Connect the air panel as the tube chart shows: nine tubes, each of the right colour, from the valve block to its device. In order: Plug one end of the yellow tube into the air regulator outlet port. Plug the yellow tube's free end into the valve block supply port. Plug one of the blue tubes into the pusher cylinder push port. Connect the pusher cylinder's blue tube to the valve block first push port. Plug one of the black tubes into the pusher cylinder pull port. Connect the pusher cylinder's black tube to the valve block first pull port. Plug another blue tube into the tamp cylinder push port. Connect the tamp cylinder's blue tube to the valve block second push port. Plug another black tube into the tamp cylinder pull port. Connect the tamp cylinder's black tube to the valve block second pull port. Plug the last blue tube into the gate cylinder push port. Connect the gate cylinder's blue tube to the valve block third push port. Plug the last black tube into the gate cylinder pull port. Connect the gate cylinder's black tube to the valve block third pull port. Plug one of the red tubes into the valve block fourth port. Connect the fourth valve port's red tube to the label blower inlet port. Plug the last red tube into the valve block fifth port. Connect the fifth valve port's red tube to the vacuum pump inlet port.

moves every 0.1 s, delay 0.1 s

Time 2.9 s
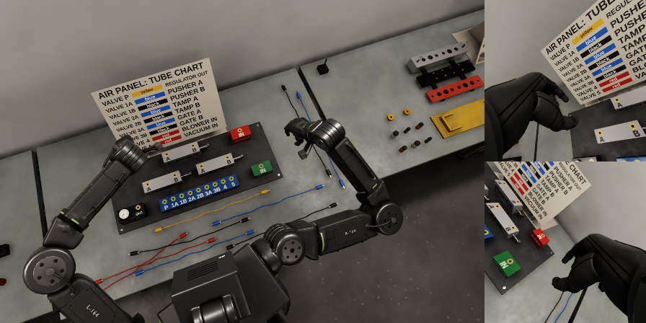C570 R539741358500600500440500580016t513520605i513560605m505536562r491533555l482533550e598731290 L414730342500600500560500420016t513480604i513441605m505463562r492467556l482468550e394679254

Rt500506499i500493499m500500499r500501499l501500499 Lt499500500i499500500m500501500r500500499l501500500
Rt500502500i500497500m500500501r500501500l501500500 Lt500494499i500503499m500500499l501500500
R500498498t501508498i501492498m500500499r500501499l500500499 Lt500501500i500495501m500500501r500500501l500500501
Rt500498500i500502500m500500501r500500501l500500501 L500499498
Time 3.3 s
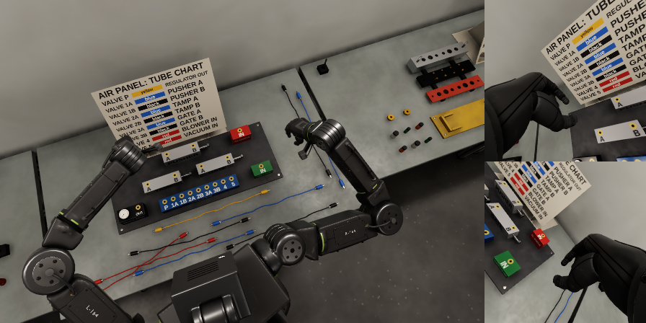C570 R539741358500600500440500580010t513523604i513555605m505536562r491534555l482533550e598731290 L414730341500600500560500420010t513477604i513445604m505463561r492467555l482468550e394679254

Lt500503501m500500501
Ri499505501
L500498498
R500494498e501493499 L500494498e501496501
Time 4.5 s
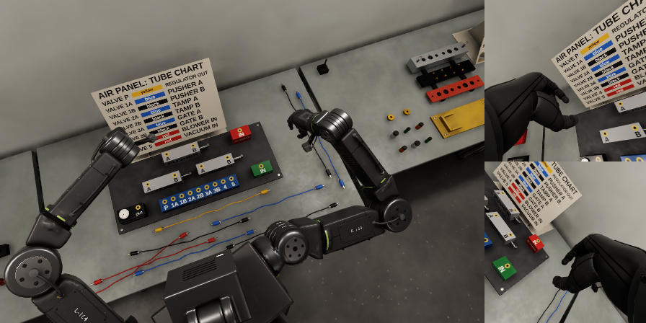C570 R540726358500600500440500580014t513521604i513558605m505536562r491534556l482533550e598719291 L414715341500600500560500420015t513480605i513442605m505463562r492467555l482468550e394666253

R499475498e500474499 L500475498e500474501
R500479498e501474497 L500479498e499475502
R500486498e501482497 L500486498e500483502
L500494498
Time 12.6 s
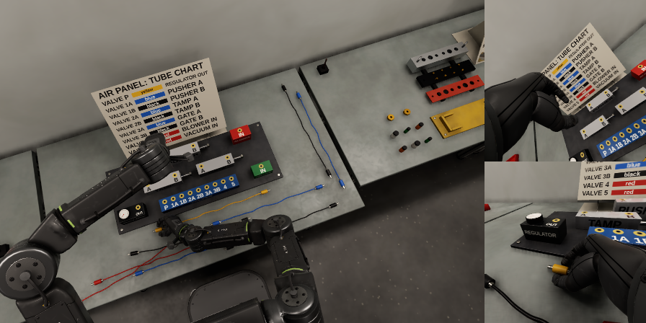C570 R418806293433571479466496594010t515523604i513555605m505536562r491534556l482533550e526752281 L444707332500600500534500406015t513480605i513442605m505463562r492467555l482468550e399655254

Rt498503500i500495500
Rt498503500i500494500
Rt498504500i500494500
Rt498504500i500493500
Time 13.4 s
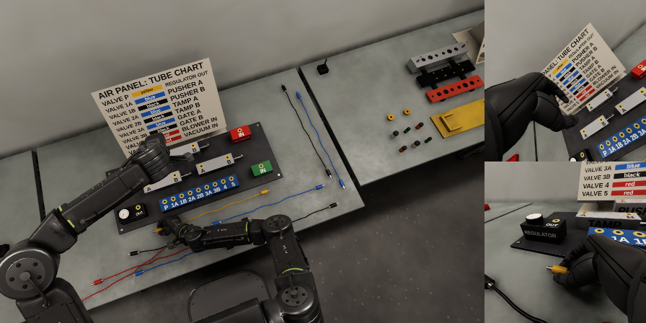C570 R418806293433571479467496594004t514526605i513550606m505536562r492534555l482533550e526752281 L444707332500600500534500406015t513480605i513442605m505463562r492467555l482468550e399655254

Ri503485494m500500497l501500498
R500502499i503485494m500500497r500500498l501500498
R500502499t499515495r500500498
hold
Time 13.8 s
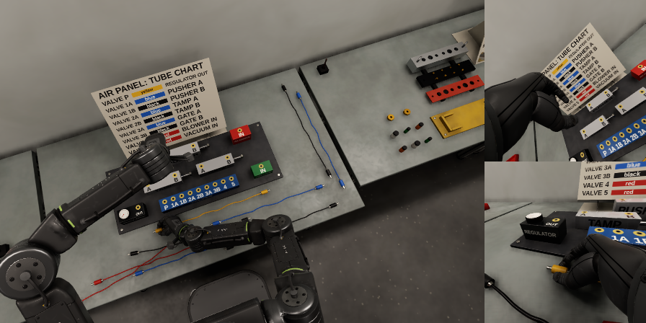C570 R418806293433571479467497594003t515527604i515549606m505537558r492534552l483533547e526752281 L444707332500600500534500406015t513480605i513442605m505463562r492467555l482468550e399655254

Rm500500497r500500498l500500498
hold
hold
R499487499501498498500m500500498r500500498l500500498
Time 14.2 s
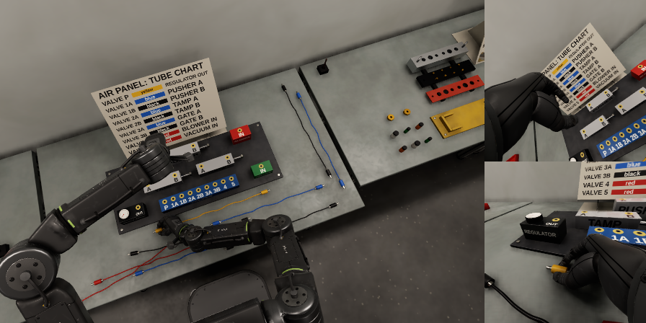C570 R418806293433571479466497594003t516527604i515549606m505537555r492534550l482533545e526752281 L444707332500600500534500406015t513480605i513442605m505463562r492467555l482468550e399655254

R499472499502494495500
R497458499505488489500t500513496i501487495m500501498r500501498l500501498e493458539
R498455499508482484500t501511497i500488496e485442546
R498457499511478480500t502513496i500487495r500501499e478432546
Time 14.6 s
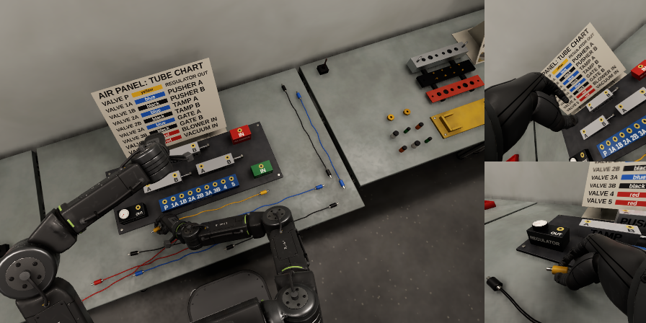C570 R417796293443578476457496590004t513527604i515549606m505537553r492534548l482534543e524742291 L443707332500600500534500406015t513480605i513442605m505463562r492467555l482468550e399655254

R498459498513476479500t503515495i501485494r500501499l500501499e473429539
R496462497514475479500
R493465495515475480500
R487470491517476481500r499501499
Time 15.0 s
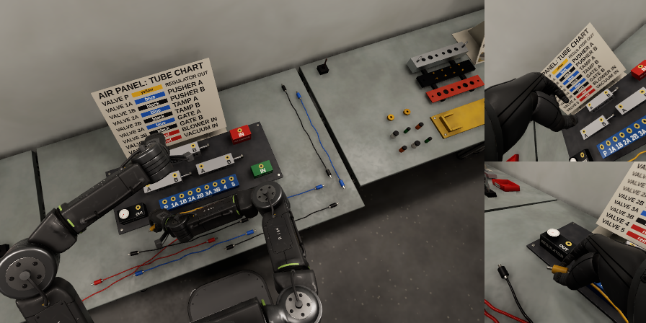C570 R417784293469592477433496574004t515527604i513549606m505538553r492535547l482535543e516720302 L443707332500600500534500406015t513480605i513442605m505463562r492467555l482468550e399655254

R482475487518476482500
R477482484519476484500
R474488483520476485500
R472493483521476487500e454479483
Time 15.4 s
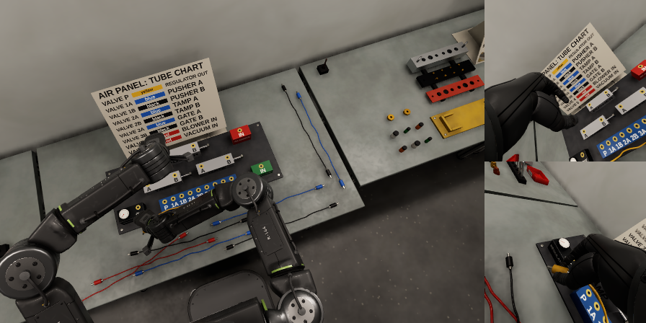C570 R410777289492599492415497553004t515527604i513549606m505538553r491536547l482535542e501705301 L443707332500600500534500406015t513480605i513442605m505463562r492467555l482468550e399655254

R472496485522476489500t500514496i502486495e460495481
R473497493523476491500t501515495i503485494e471505483
R476497502523476493500e480513486
R482498514524476494500e490514491
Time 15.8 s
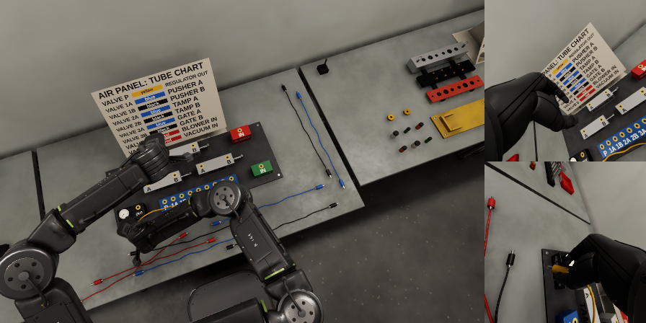C570 R401776287503598517403498526004t515527604i514549606m505538553r491536547l482535542e489704296 L443707332500600500534500406015t513480605i513442605m505463562r492467555l482468550e399655254

R488498521524476496500t500515495e499516496
R495498527525476498500e507517501
R499498530525476500500e515518505
R502501532525476502500e521520507
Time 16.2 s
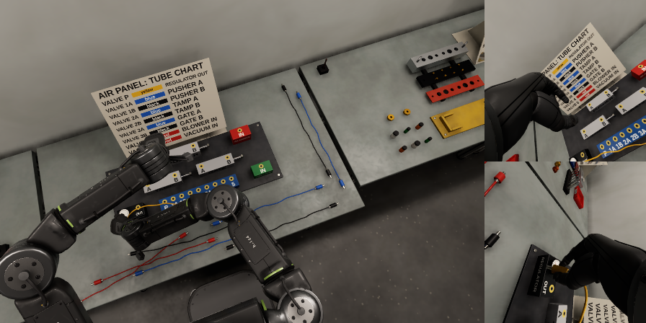C570 R398775296498590544400499498004t515527604i515549606m505538553r491536547l482535542e490709295 L443707332500600500534500406015t513480605i513442605m505463562r492467555l482468550e399655254

R502504534524477503500e520519506
R503512533522478504500e517519504
R503519529519480505500e514518502
R503524519513486504500
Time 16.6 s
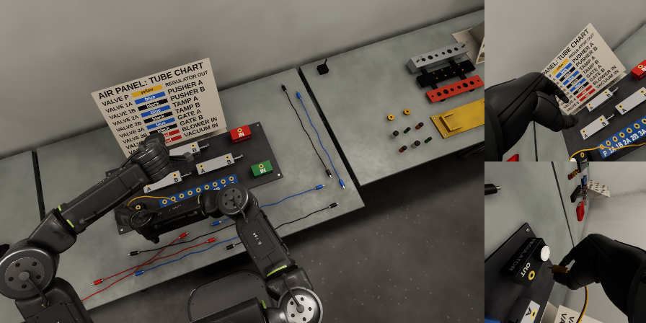C570 R398778308481575563404500472004t515527604i515549606m505538553r491536547l482535542e496715297 L443707332500600500534500406015t513480605i513442605m505463562r492467555l482468550e399655254

R502525509
R501517503t501513496i501487495
R501509500t501508498i500492497
Rt501507498i500493498m500500501r500500501l500500501
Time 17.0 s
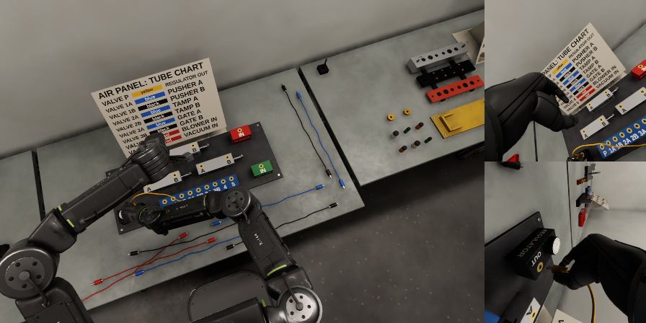C570 R398784311476571566406500466004t515527604i514549606m505538553r491536547l482535542e497720296 L443707332500600500534500406015t513480605i513442605m505463562r492467555l482468550e399655254

hold
hold
Rt500507498m500500501r500500501
hold
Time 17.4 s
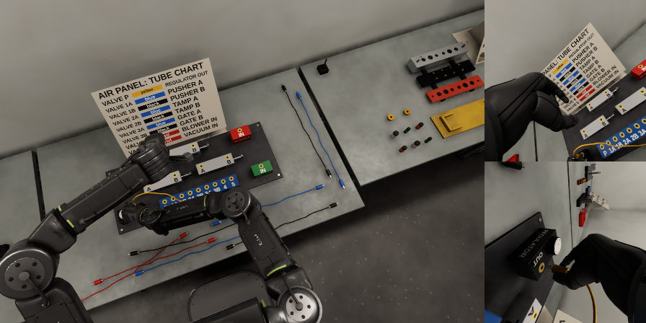C570 R398785311476571566406500466004t516527604i513550606m505538554r491536548l481535543e497721295 L443707332500600500534500406015t513480605i513442605m505463562r492467555l482468550e399655254

hold
R501499500
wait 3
R501502500502500498500
R501504501504500497500e495503496
R500506501504500497500e496506495
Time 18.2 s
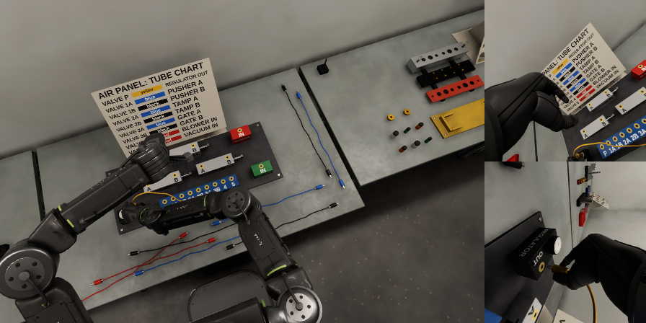C570 R398785311477571567406501466004t515527604i513550606m506538554r491536548l481535543e497721295 L443707332500600500534500406015t513480605i513442605m505463562r492467555l482468550e399655254

R500506499e499509495
R501505499e500510496
R501504499t499507498l501499501e501510496
R501504499e502510496
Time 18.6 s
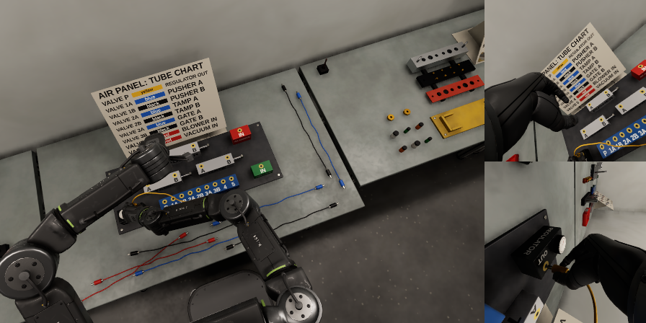C570 R398787312478569569406504466004t515527604i513550606m506538554r491536548l481535543e497724294 L443707332500600500534500406015t513480605i513442605m505463562r492467555l482468550e399655254

R501504499e501510496
Re501507497
hold
Rt500508498i502490497
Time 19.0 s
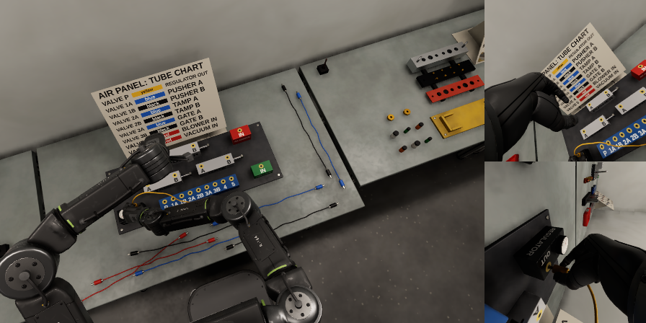C570 R398788312478569569406504466004t514527604i513550606m506538554r491536549l482534544e497726293 L443707332500600500534500406015t513480605i513442605m505463562r492467555l482468550e399655254

Rt500510497i502488496r500500499l500501499
Rt500511497i502487495m500500499
Rt501513496i502486494
Rt501515495i503484494r500501499
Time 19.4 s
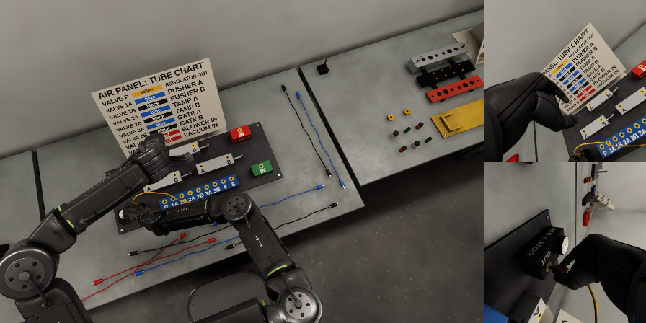C570 R398788312478569569406504466004t514527604i513549606m506538554r491536548l482535543e497726293 L443707332500600500534500406015t513480605i513442605m505463562r492467555l482468550e399655254

hold
R500501500
hold
R501502499
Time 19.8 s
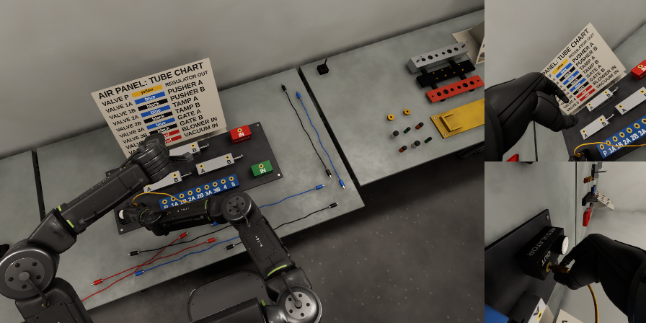C570 R398788312478569569406504466003t514528604i514549606m506538553r491536547l482535543e497726293 L443707332500600500534500406015t513480605i513442605m505463562r492467555l482468550e399655254

hold
R501501499
hold
hold
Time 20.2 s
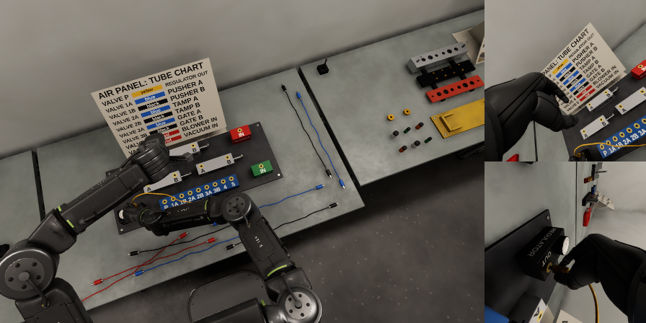C570 R398789312478569569406504466003t514528604i514550606m506538553r491536547l482535543e497727293 L443707332500600500534500406015t513480605i513442605m505463562r492467555l482468550e399655254

hold
R502502500t503514495m500500499
R503503500
R503504500
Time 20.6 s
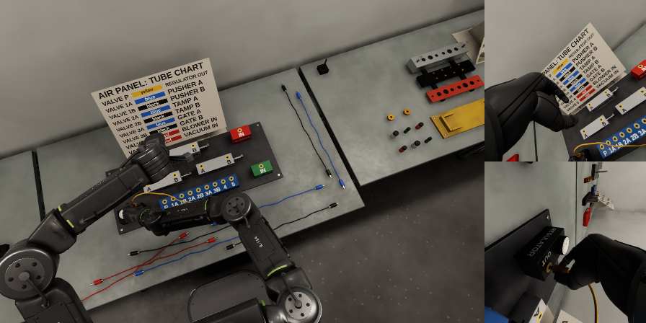C570 R398789312478569569406504466003t514528604i514550606m506538553r491536547l482535543e497727292 L443707332500600500534500406015t513480605i513442605m505463562r492467555l482468550e399655254

R503505499
hold
Rt502510497i501487495
Rt501503499i500495499
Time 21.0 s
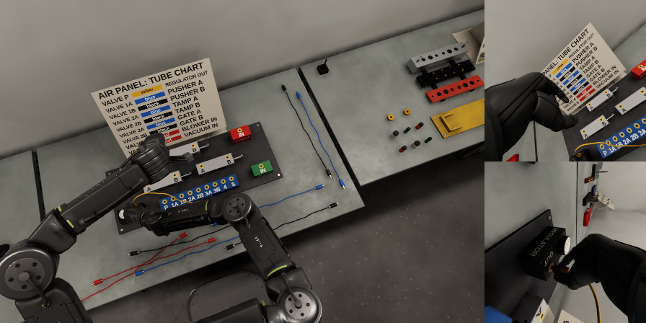C570 R398790312478569569406504466003t514528604i514550606m506538552r491536547l482535543e497727292 L443707332500600500534500406015t513480605i513442605m505463562r492467555l482468550e399655254

Rt500499500i500501500
R501502500t500499500
Rt501498500i501501500
Rt500497500i500502500
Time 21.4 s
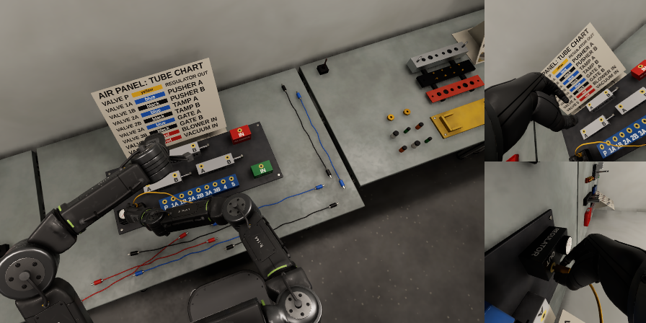C570 R398790312478569569406504466005t514527604i514552606m506537552r491536547l482535543e497728292 L443707332500600500534500406015t513480605i513442605m505463562r492467555l482468550e399655254

Rt500496500i500504499
Rt500498500
Ri500504499m500499503r500500501l500500501
Rt499500500i499502500m500499506r500497503l501498503
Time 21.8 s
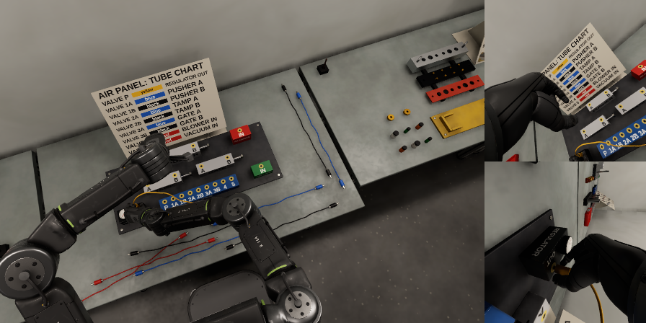C570 R398790312478569569406504466011t514523604i514555606m506537552r491536547l482535543e497728292 L443707332500600500534500406015t513480605i513442605m505463562r492467555l482468550e399655254

R500498499i499500500m500499507r500499503
R500493499r500498505l501498503
R500486499m500500504l501498503
R500482500m500500502r500499504l500499502
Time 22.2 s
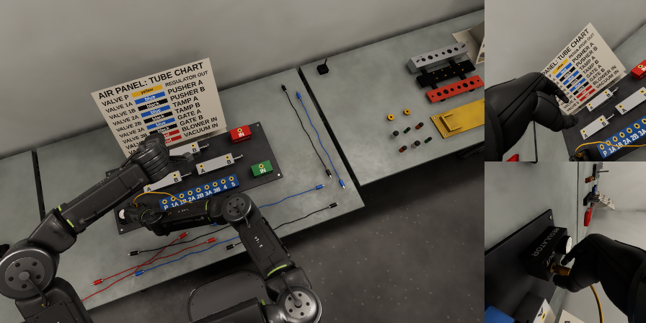C570 R398789312478569569406504466011t513523604i513556605m506536559r491534552l482533547e497727293 L443707332500600500534500406015t513480605i513442605m505463562r492467555l482468550e399655254

R499481500m500500502r500500502
R500486500r500500502l500500501
R500492499
Rm500501501
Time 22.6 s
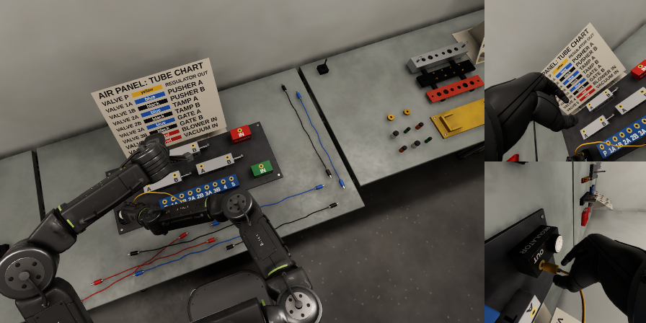C570 R398784312478569569406504466010t513523604i513556605m506536561r492534555l482532549e498723294 L443707332500600500534500406015t513480605i513442605m505463562r492467555l482468550e399655254

Rl500501501
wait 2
R501500500t499501500i500497499
R501501500t500508499i501491498m500500499r500500499l500500499
Rt499503500i500495500m499500500r500500501l501500500
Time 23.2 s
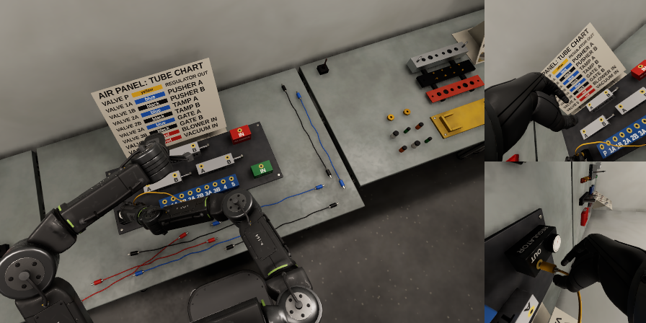C570 R398784312478569569406504466008t513525604i513553605m506537562r492534555l482533550e498724294 L443707332500600500534500406015t513480605i513442605m505463562r492467555l482468550e399655254

Rt500503501
Rt500501501i500499501r500500501l500500501
Rt500503500i500496500
Rt500505500
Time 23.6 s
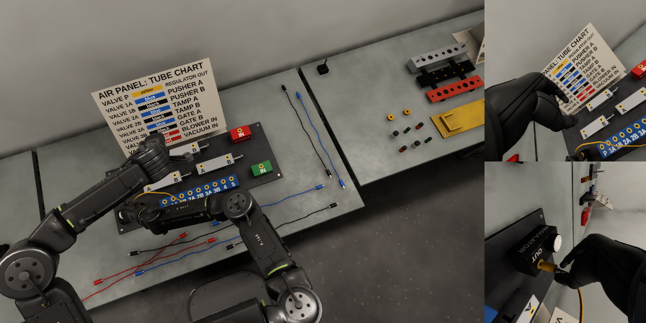C570 R398784312478569569406504466002t513528605i513549605m505537562r492534556l482533550e498724294 L443707332500600500534500406015t513480605i513442605m505463562r492467555l482468550e399655254

Rt500505500i501495500
Rt500504500i501496500
Rt500505500i501496500
Rt500505500i500495499
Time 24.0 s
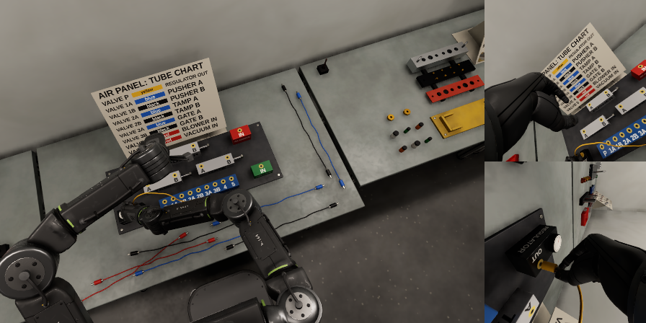C570 R398784312478569569406504466000t513532605i514545606m505537562r492534556l482533550e498724294 L443707332500600500534500406015t513480605i513442605m505463562r492467555l482468550e399655254

R501500500t500506500i500495499
Rt500508499i501494498
Rt500506499i501493498
Rt501510497i502491497r500500499
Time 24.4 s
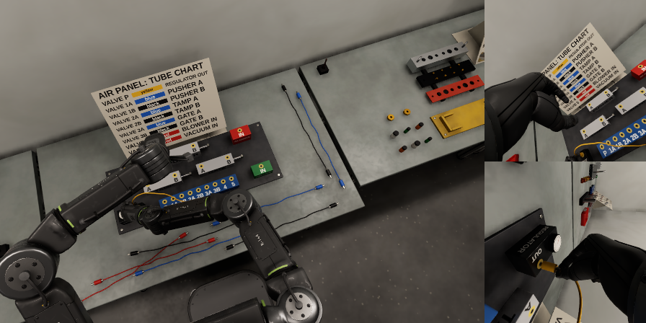C570 R398784312478569569406504466000t512534606i514546606m505537562r492534556l482533550e498724294 L443707332500600500534500406015t513480605i513442605m505463562r492467555l482468550e399655254

Rt502519492i503481492m501500498r500500498l501500498
Rt503528486i505473486m501500497r500500497
Rt503528486i505472485
R501502499m500500497r500500498l501500498
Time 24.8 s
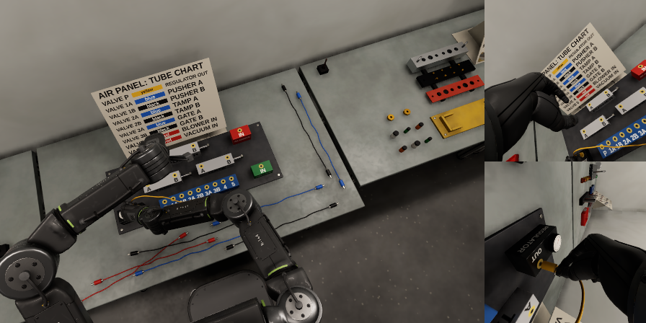C570 R398784312478569569406504466000t513536605i514544606m506537560r492534553l482533548e498724294 L443707332500600500534500406015t513480605i513442605m505463562r492467555l482468550e399655254

R502504499m500500497r500500498
R502505499r500500498l501500498
R502506500m500500497r500500498l500500498
R502507500r500500498l500500498
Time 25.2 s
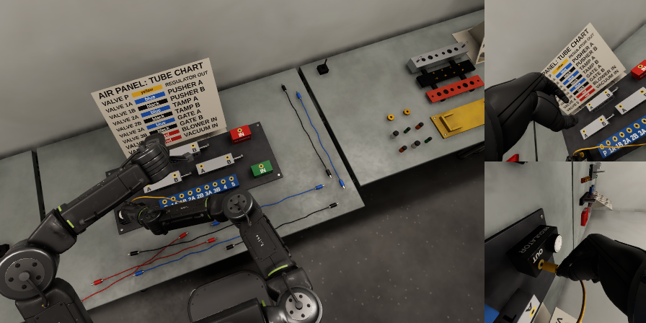C570 R398785312478569569406504466000t513536605i514544606m506537557r492533552l483533547e498724294 L443706331500600500534500406015t513480605i513442605m505463562r492467555l482468550e399655254

R502508501m500500498r500500498l500500498
R502508501m500500498r500500498
R502508501m500500498r500501498l500501499
R502508501m500501498l500501499
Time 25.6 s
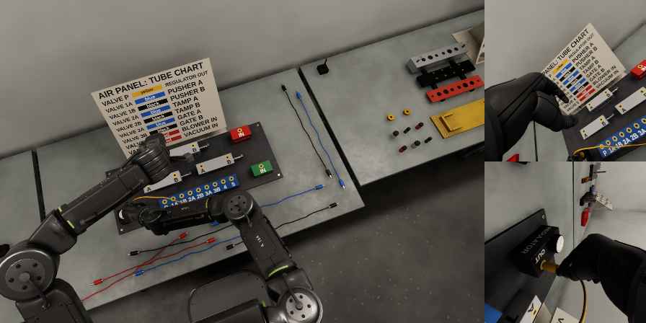C570 R398786312478569569406503466000t513536605i514544606m506537554r492533549l482533544e498725294 L444707331500600500534500406015t513480605i513442605m505463562r492467555l482468550e399655254

R502507501
Rr500501499l500501499
hold
R502506501
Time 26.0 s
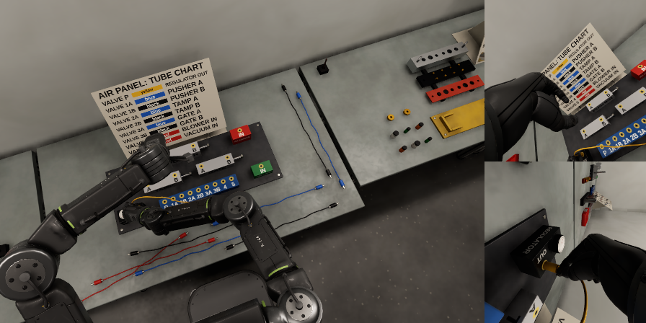C570 R398786312477569569406503466000t513536605i514544606m506538553r492535548l482534543e498726293 L444706331500600500534500406015t513480605i513442605m505463562r492467555l482468550e399655254

Rr499501499l500501499
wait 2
R500501501r500501500
R499498500i505474486
R499497500t502519491i504481491m500499502r500500501l500500501
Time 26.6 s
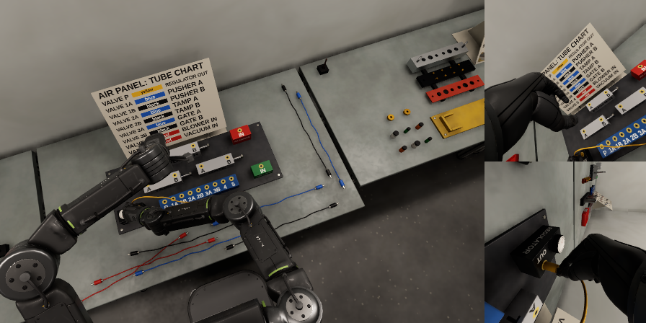C570 R398786312478569569406503466000t513536605i514544606m506538553r491536547l482535542e498725294 L443707332500600500534500406015t513480605i513442605m505463562r492467555l482468550e399655254

Rt501504497i501495497m500498506r500499503l501499503
Rt500494499i500504499m500500507r500498507l501498506
Rt499493500i499506500m500501506l500498504
Rt500493500i499506500m500500502l500499502
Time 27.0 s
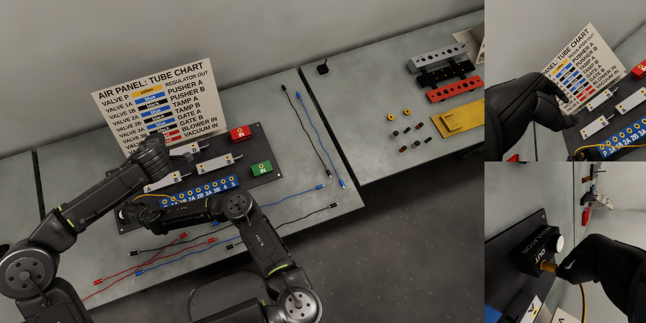C570 R398786312478569569406504466000t513533604i514546605m506537559r491534552l482534546e498725294 L443707332500600500534500406015t513480605i513442605m505463562r492467555l482468550e399655254

Rm500500502l500500501
Rt500499500i500501500r500500502l500500501
R502497498t500497500i500502500
R506489491t500493500i500507500m500500501l500500501
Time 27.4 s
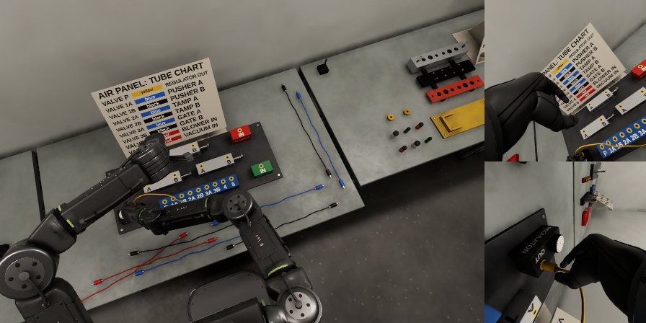C570 R398785312478569569406504466003t513528604i513551605m506537561r491534555l482533548e498725294 L443707332500600500534500406015t513480605i513442605m505463562r492467555l482468550e399655254

R512479483l501500501
R523468480497503499500
R535461484493506497500l501500501e528475521
R545458492488510496500t500499500e535469523
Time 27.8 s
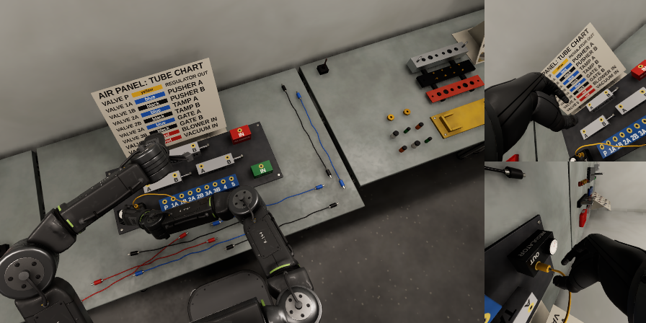C570 R404777307480571567405504468013t512521604i513558605m506537562r492534556l482533549e504721298 L443707332500600500534500406015t513480605i513442605m505463562r492467555l482468550e399655254

R552458499484512496500e539467522
R555460505481515496500e544469519
R557461507480516496500e547469516
R557462509479517496500
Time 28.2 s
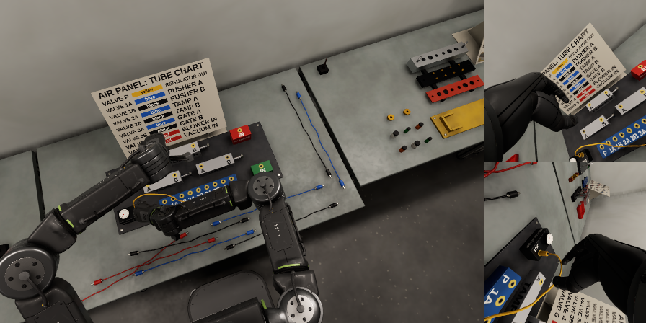C570 R422764307492584554402502483014t512521604i513558605m506537562r492534556l482533550e519710305 L443707332500600500534500406015t513480605i513442605m505463562r492467555l482468550e399655254

R557461509478517497500
R557461509477518499500
R558462509476519500500
R558462510476519501500
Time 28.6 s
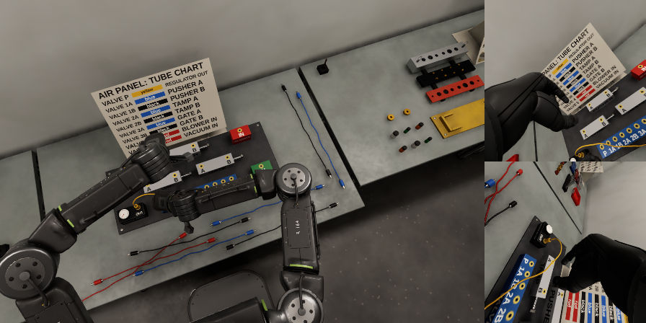C570 R441751309502595532400501502014t512521604i513558605m506537562r492534556l482533550e537702307 L443707332500600500534500406015t513480605i513442605m505463562r492467555l482468550e399655254

R558462510476519502500e559481490
R558462510476519503500e558481486
R559463509476519504500e558483481
R559462509477518506500
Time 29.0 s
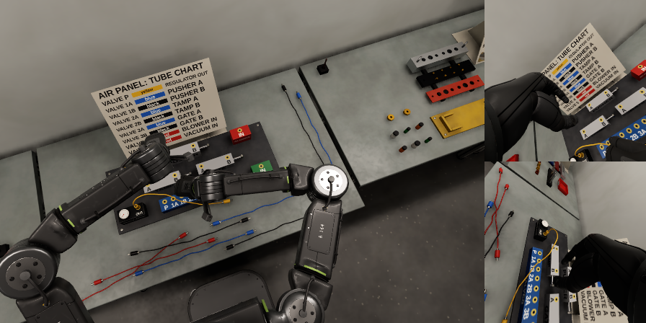C570 R460740312502600505403501523014t512521604i513558605m506537562r492534556l482533550e557696302 L444707332500600500534500406015t513480605i513442605m505463562r492467555l482468550e399656254

R559462509478518507500
R559463509479517508500
R559463509480516508500
R558463509481515508500
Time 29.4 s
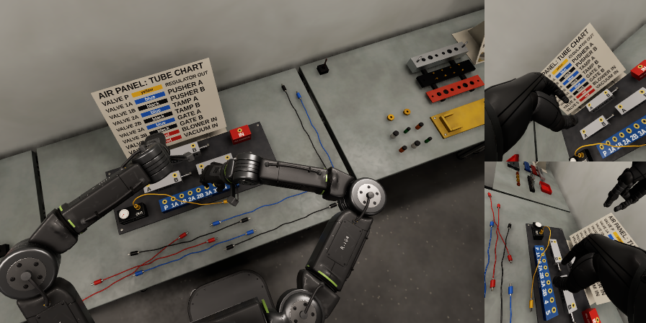C570 R477729314493599484408500540014t512521604i513558605m506537562r492534556l482533550e572694294 L444707332500600500534500406015t513480605i513442605m505463562r492467555l482468550e399655254

R556464508483514508500
R552467507486512508500
R545471506489510507500
R530480503493507505500
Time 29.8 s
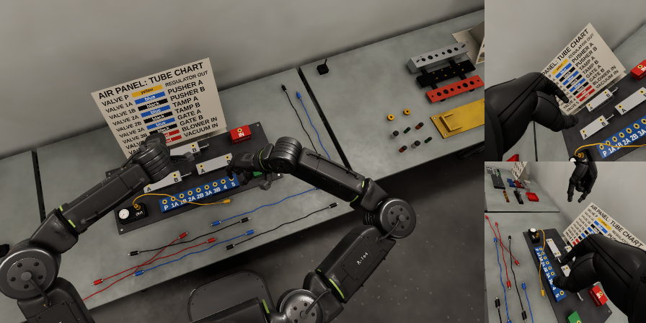C570 R497716316478592468416499555014t512521604i513558605m506537562r492534556l482533550e588693280 L444707332500600500534500406015t513480605i513442605m505463562r492467555l482468550e399655254

R516489501
hold
R500499499499500500500
hold
